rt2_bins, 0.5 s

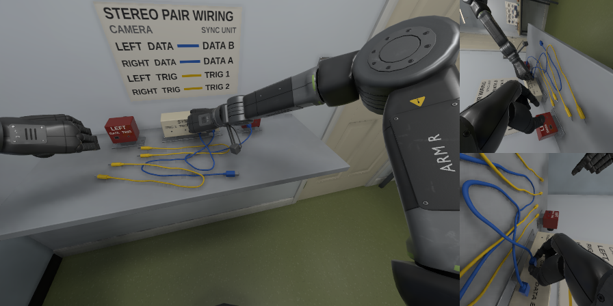R 661 -46 56, 77 2 -64, 0 100 3, 2, tips 17 35 123, 16 59 124, 7 45 63, -10 44 55, -22 42 51. L 511 235 134, 71 0 -70, -1 100 -1, 10, tips 15 -29 124, 15 -65 125, 6 -44 74, -10 -40 66, -22 -39 60. Base. Camera 125 -20 396, 73 -20 -65, -24 -97 3

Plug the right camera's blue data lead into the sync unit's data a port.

0 123 129 127 128 128 128 255 127 128 128 128 128 128 128 128 128 128 128 128 128 128 128 129 128 128 128 128 128 226 128 128 128 128 128 128 128 128 128 128 128 128 128 128 128 128 128 128
